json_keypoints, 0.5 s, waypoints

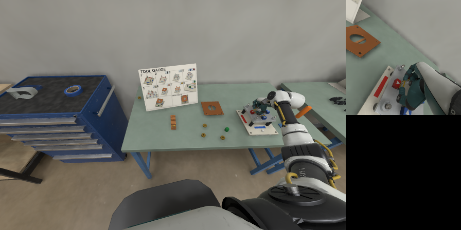R 473 -666 944, 3 0 -100, 98 -20 3, 9, tips 18 29 106, 18 63 108, 6 44 66, -10 41 59, -22 41 54. Base. Head -12 48. Camera 73 -23 1502, 65 -14 -75, -21 -98 0
{"arm": {"points": [469.1, -665.0, 1063.4, 458.5, -662.6, 943.0, 487.2, -668.5, 944.0], "thumb": [17.6, 29.5, 106.3], "index": [17.9, 63.4, 107.8], "middle": [6.2, 44.2, 66.3], "ring": [-10.3, 41.4, 59.4], "little": [-21.8, 41.1, 53.5]}, "base": [0.0, 0.0, 0.000], "head": [-0.210, 0.838]}

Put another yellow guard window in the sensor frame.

{"arm": {"points": [465.3, -664.1, 1057.4, 458.4, -662.3, 936.9, 483.7, -667.5, 938.2], "thumb": [17.3, 31.0, 105.2], "index": [18.6, 59.3, 105.9], "middle": [6.3, 44.3, 66.3], "ring": [-10.5, 41.7, 59.3], "little": [-21.4, 41.1, 53.4]}}
